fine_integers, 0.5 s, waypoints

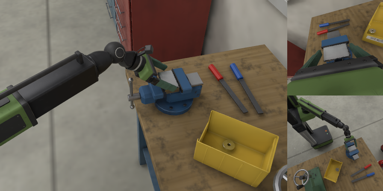R 402 -829 1025, -1 -77 -64, -100 0 0, 110. Camera -307 -556 1776, 64 -16 -75, -25 -97 -1
40185,-82858,102528,16972,-17003,7888,11000

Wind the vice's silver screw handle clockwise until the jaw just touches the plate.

41651,-78326,110089,14956,-14397,10293,7000
